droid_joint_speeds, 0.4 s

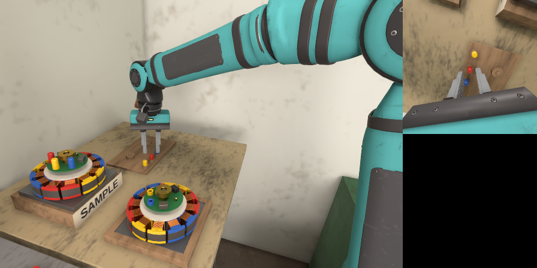R joints 9 5 105 0 70 37, 685 -94 54, 0 0 -100, 71 70 0, 28. Base. Camera 215 364 408, 49 -77 -42, -83 -56 6

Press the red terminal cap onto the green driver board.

[0.00, 0.02, 0.05, 0.00, -0.07, 0.00, 0.75, 0.000, 0.000, 0.000]
